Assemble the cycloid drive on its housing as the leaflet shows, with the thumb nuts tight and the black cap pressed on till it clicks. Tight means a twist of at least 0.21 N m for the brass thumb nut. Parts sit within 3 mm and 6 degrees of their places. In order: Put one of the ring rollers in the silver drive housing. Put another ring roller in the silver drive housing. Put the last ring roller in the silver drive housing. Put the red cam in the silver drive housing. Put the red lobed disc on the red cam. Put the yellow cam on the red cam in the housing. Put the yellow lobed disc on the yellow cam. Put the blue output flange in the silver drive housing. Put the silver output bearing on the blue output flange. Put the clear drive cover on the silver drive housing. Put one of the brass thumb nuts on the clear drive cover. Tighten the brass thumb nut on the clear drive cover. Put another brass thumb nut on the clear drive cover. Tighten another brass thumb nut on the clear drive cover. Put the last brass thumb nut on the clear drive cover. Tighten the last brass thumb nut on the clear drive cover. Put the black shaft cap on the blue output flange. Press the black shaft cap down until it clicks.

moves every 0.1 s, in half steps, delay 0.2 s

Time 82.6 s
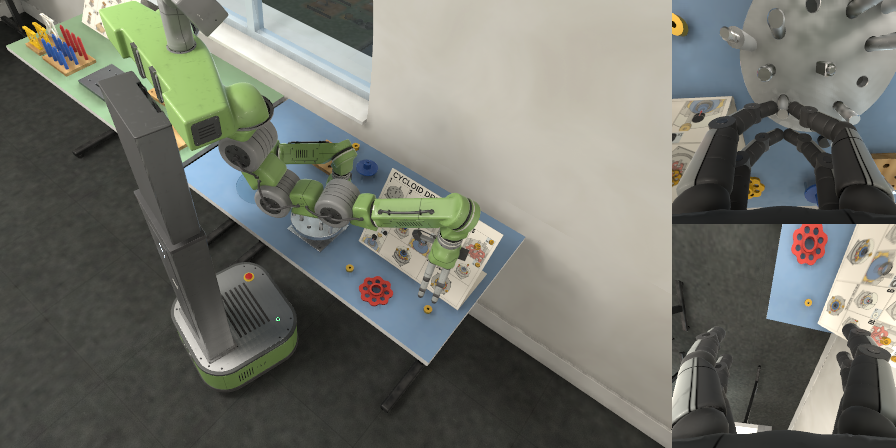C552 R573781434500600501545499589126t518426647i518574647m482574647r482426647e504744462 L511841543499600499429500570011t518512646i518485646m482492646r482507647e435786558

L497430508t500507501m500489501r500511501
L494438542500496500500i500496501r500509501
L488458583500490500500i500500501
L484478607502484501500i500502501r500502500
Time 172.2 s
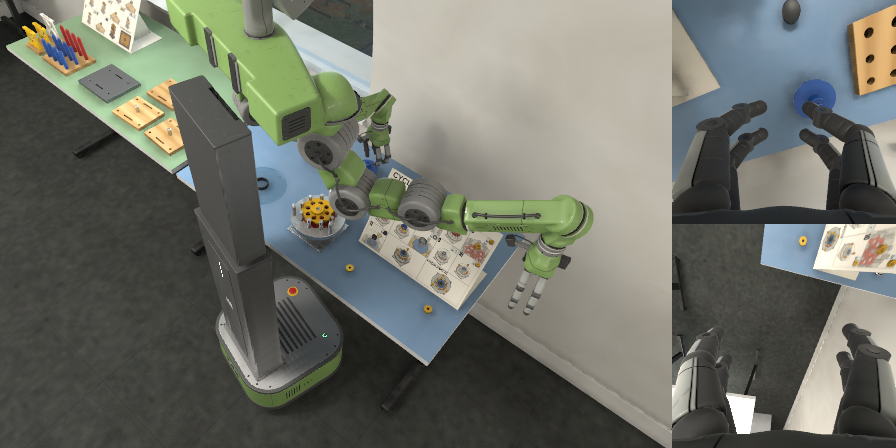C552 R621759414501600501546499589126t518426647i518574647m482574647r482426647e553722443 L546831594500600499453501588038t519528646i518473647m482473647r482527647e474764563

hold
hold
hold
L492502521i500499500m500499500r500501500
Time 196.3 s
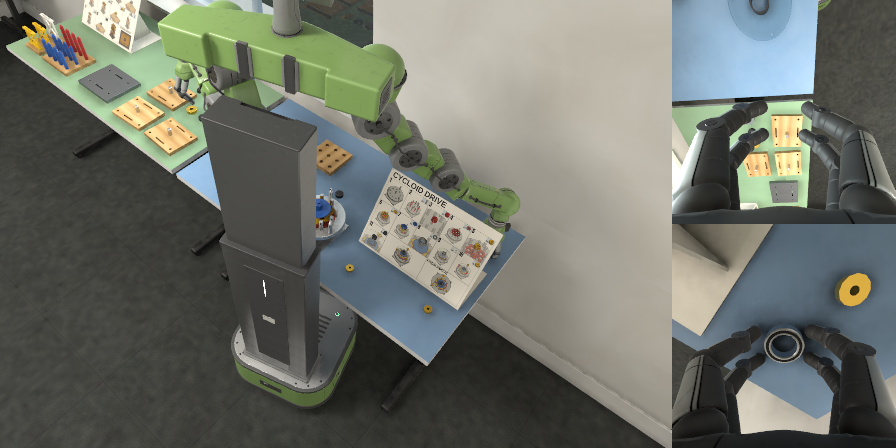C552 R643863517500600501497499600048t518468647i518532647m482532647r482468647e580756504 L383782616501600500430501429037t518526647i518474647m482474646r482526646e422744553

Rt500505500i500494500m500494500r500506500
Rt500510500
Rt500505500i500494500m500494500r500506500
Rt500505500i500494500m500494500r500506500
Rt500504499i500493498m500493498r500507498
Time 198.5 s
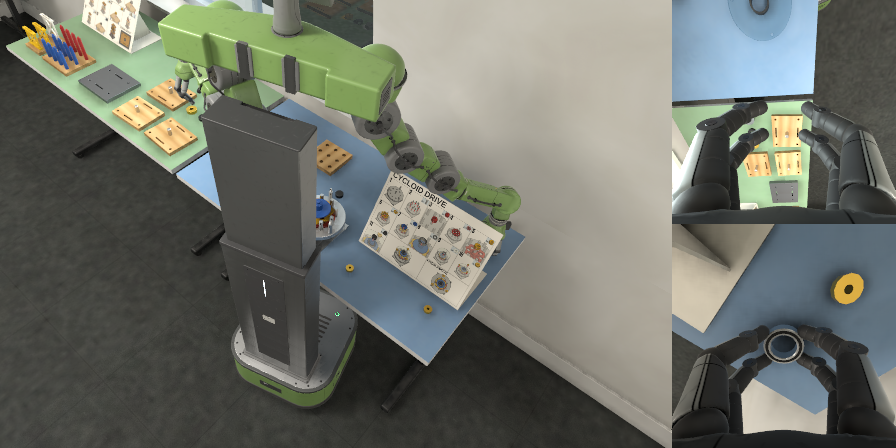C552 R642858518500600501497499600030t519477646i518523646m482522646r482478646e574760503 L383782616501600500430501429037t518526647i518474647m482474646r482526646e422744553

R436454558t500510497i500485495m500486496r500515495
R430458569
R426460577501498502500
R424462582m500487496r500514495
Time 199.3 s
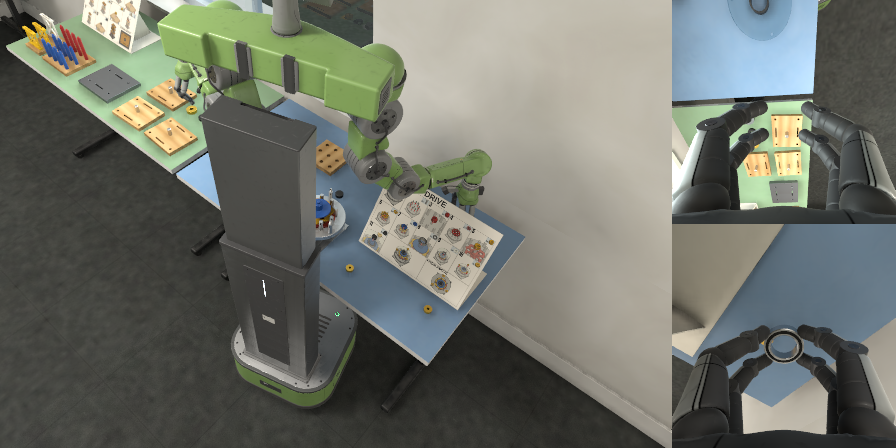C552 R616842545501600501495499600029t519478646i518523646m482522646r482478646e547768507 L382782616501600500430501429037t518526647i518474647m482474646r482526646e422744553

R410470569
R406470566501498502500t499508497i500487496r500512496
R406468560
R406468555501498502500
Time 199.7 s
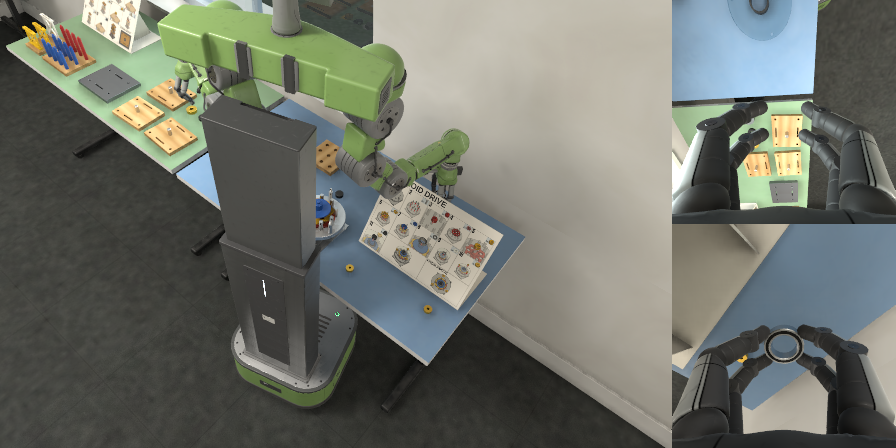C552 R596835562501600501493499600029t519478646i518523646m482522646r482478646e538768507 L382782616501600500430501429037t518526647i518474647m482474646r482526646e422744553

R405466552
R404466550501498502500t500509498i500486496m500487496r500513496
R402468546501498502500
R398468541501498502500
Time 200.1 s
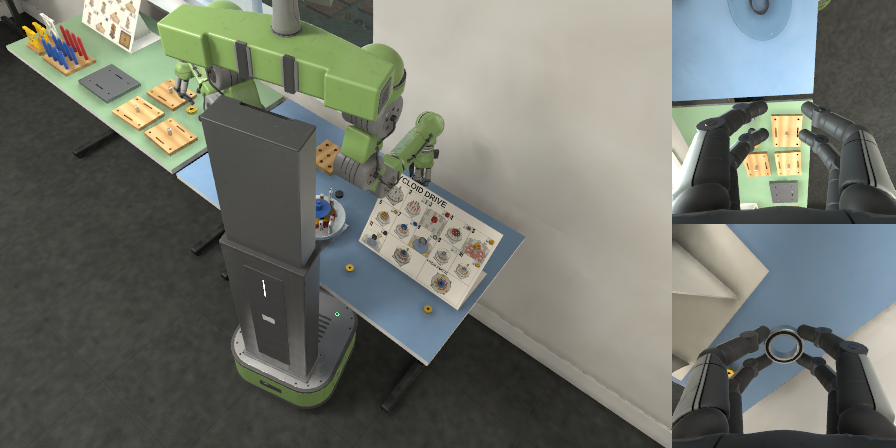C552 R578828572501600501493499600029t518477646i518523646m482522646r482478646e532768507 L382782616501600500430501429037t518526647i518474647m482474646r482526646e422744553

R395466540501498502500
R394468541501498502500i500487496m500489496r500512496
R397472538499498503500t500508498i501488497m501490497r500511497
R399474534t500507498i501489497r501510497
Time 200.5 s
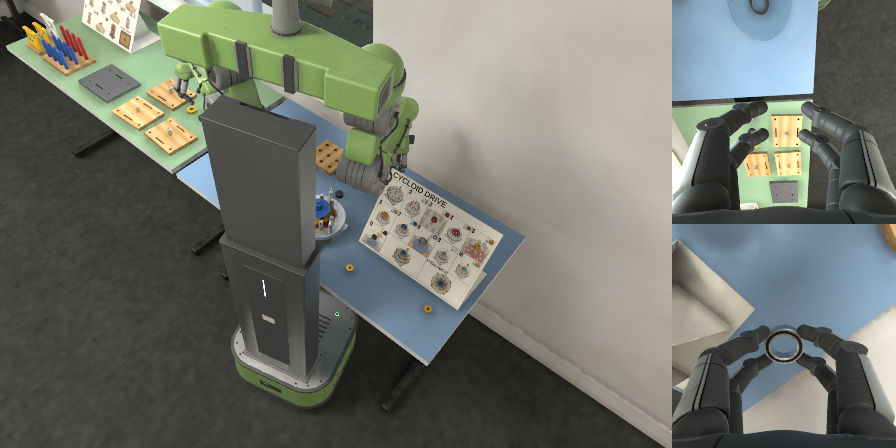C552 R557821581501600501491499600029t519478646i518522646m482522646r482478646e528767508 L382782616501600500430501429037t518526647i518474647m482474646r482526646e422744553

R400478532501498502500i501490497m501491497
R408486529t499506498m501492498r501509497
R421494525501498502500i501491497r501508497
R442502518i501491497m501492498
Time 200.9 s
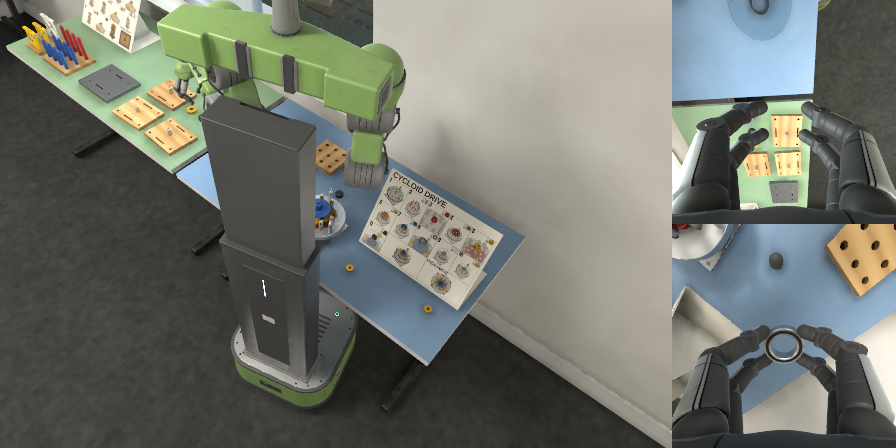C552 R535817589501600501490499599029t519478646i518523646m482522646r482478646e525767512 L382782616501600500430501429037t518526647i518474647m482474646r482526646e422744553

R466514508i501491497m501492498r501508498
R484516503r501509498
R496508500i501490497m501491498
hold
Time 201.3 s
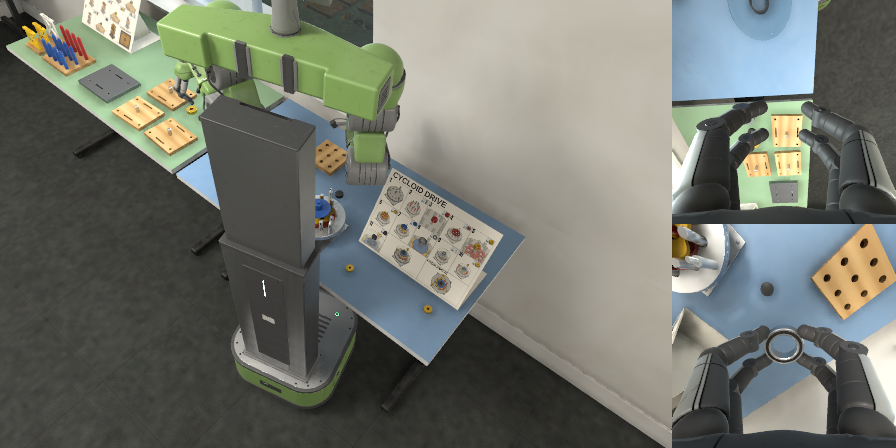C552 R524819592500600501489500599030t518477646i518523646m482522646r482478646e523767515 L382782616501600500430501429037t518526647i518474647m482474646r482526646e422744553

hold
hold
hold
hold
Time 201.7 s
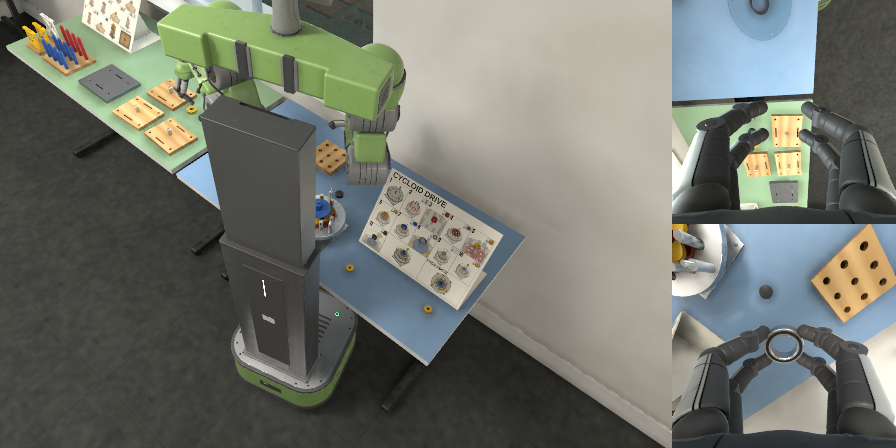C552 R524819593500600501489499599030t518477646i518523646m482522646r482478646e523767515 L382782616501600500430501429037t518526647i518474647m482474646r482526646e422744553

Ri501491498m501492498
R503498497
hold
Ri501491497m501492497r501508497
hold
Rt500505498i501492498m501493498r501507498
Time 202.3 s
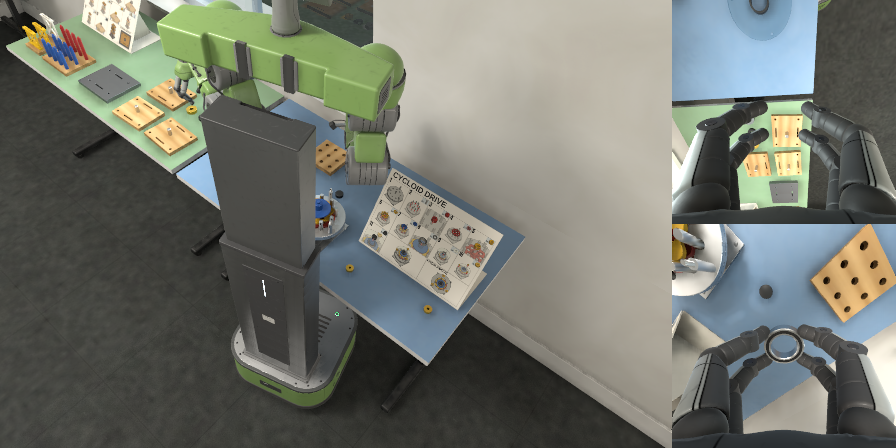C552 R524819592500600501489499599030t518477646i518523647m482522646r482478646e523767515 L382782616501600500430501429037t518526647i518474647m482474646r482526646e422744553

Rt500506498i501491497m501492498r501508498 B493501499
Rt500507498i501490497m501491498r501509498 B482503498
Rt500508498i501489497m501489497r501511497 B468505497
Rm501489497r501511497 B457506496
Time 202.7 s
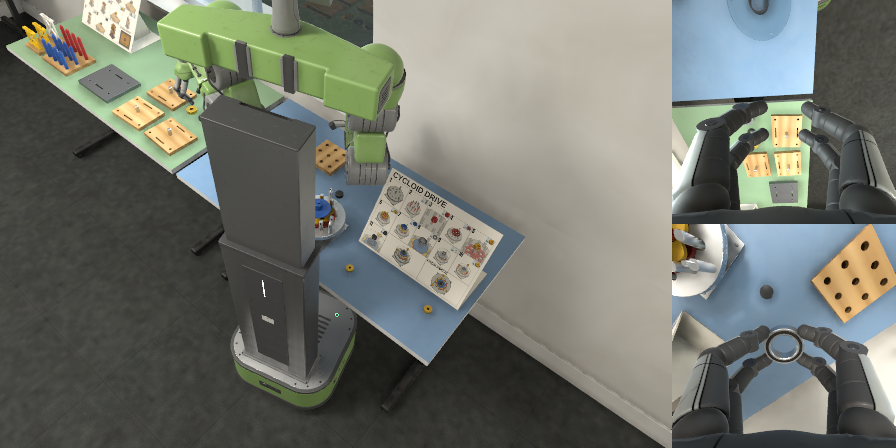C552 R523820591500600500489500599029t519477646i518523646m482522646r482478646e522767512 L382782615501600499430500429037t518526647i518474647m482474646r482526646e421744551

Rm501490497 B447507495
Rt499507498i501489497r501510497 B441509494
Rt499506498i501490497m501491497r501509497 B437510493
Rm501492498r501508498 B437509493
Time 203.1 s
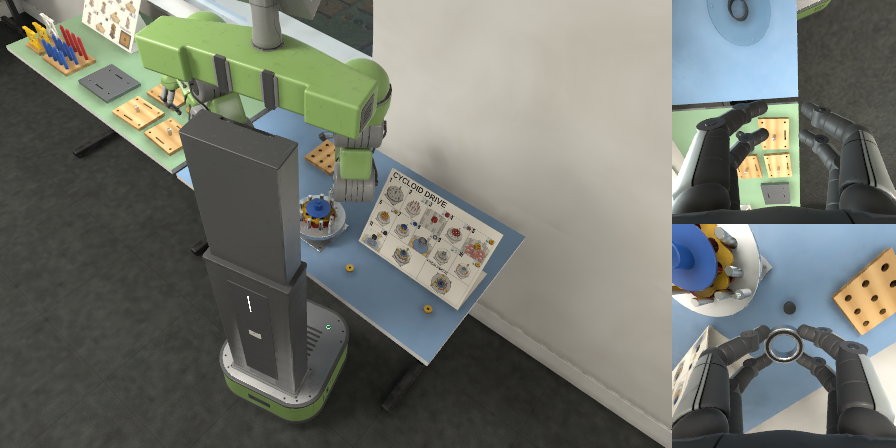C552 R512819571500600501491499600029t519478646i518523646m482522646r482478646e510767492 L370782596501600500429501430037t518526647i518474647m482474646r482526646e410744533

Ri501491498m501492498r501508498 B440509494
Rm501492498r501508498 B446508494
R503500501m501492498 B455507495
B465505496
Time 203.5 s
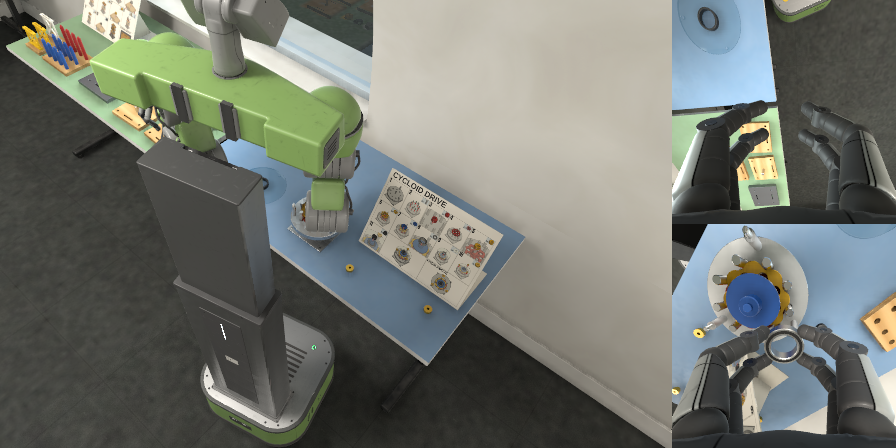C552 R499819548500600501493499600030t518477646i518523647m482522646r482478646e496767471 L358782577501600500427501431037t518526647i518474647m482474646r482526646e396744514

B478503498
B490501499
hold
Rt500506498i501491497m501492498r501507498
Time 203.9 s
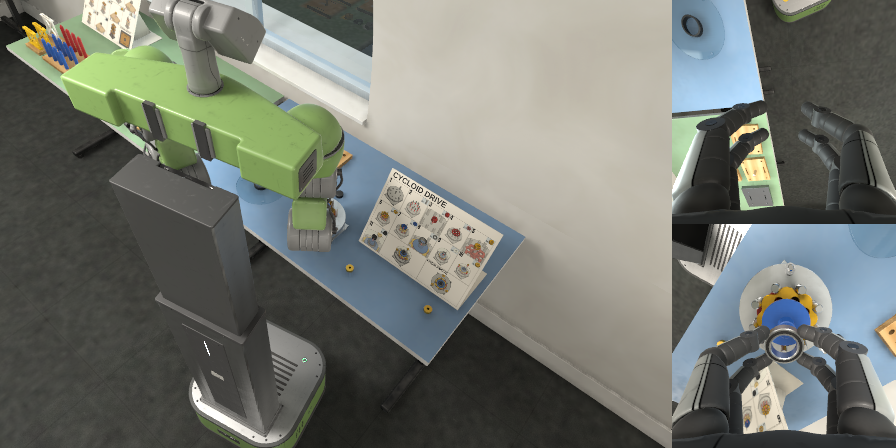C552 R493818539501600502493499600030t518477646i518523647m482522646r482478646e490767462 L352782568502600500427501432037t518526647i518474647m482474646r482526646e390744505

Ri501492497m501492498r501507498
Ri501492497m501492498r501507498
Rm501492498r501508498
Ri501490497m501491497r501509497
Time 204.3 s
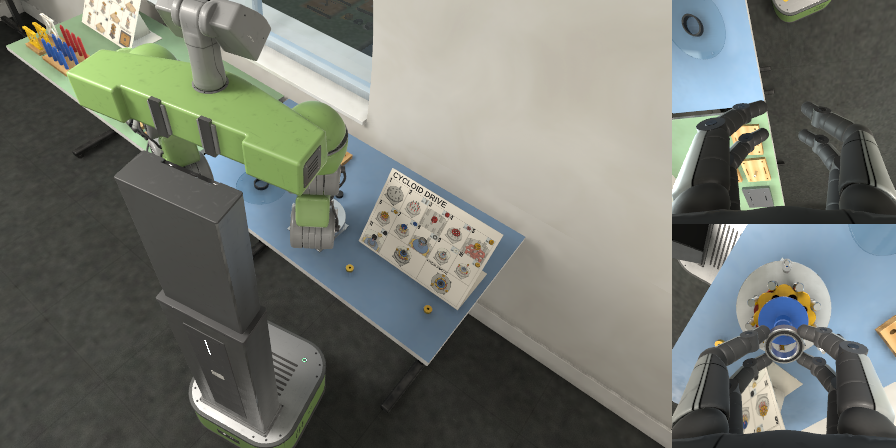C552 R494819540500600501494499600030t519478646i518523646m482522646r482478646e490767462 L354782570501600500427501432037t518526647i518474647m482474646r482526646e391744506

Rt499507498i501490497m501491497r501509497
Ri501490497m501490497r501509497
Ri501489497m501490497r501509497
Ri501489497m501490497r501509497
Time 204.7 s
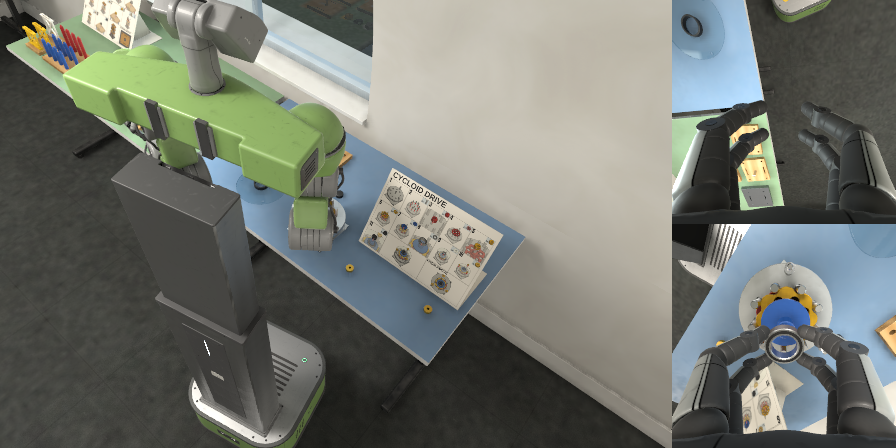C552 R494819540500600501493499600029t518478646i518523646m482522646r482478646e490767462 L353782569501600500427501432037t518526647i518474647m482474646r482526646e390744505

R500506500
R500518500
R500526500
R500528500
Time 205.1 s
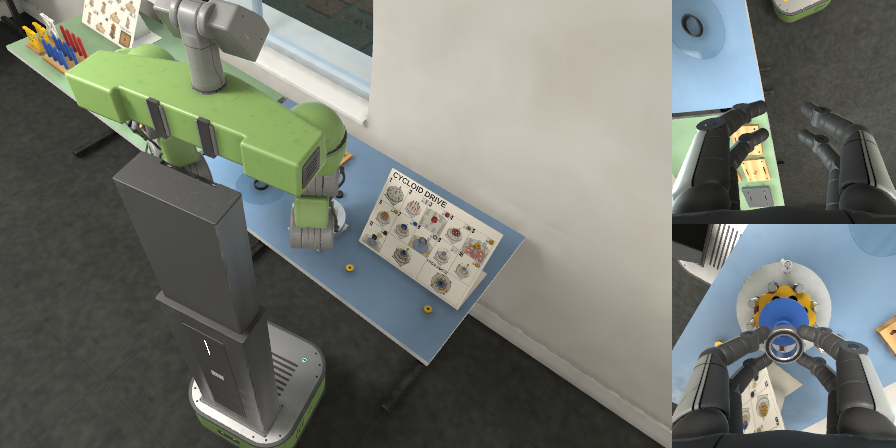C552 R494821540500600501494499600029t518478646i518523646m482522646r482478646e490768462 L353782569501600500427501432037t518526647i518474647m482474646r482526646e390744505

R500520500
R501508497
hold
hold
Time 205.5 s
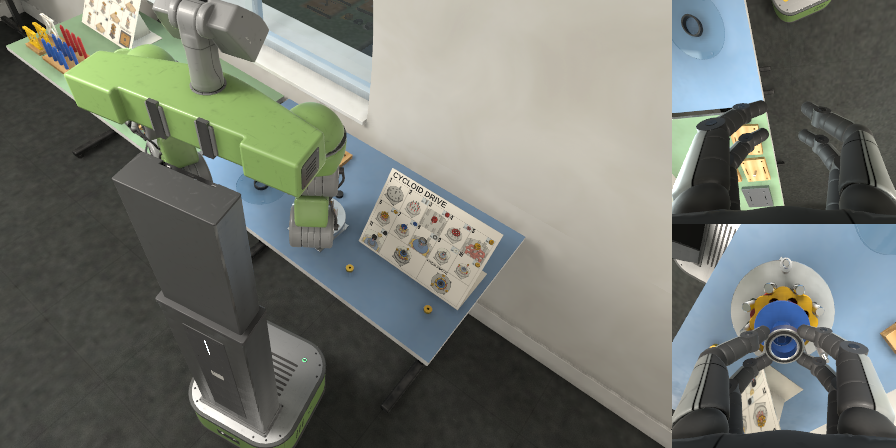C552 R494825541500600501493499600029t518478646i518523646m482522646r482478646e490769463 L353782569501600500427501432037t518526647i518474647m482474646r482526646e390744505

hold
hold
R500502496501500502500
R501508493
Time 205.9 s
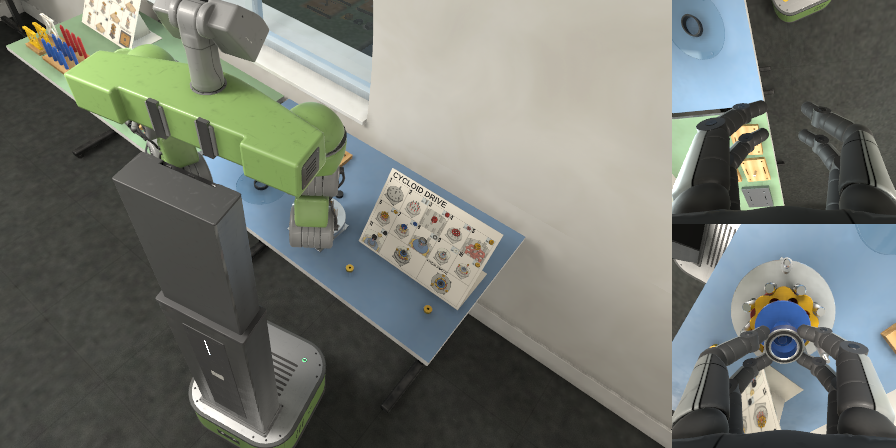C552 R494825541500600501493499600029t518478646i518523646m482522646r482478646e490769462 L353782569501600500427501432037t518526647i518474647m482474646r482526646e390744505

R501520493
R500528496
R499530498
R499528498
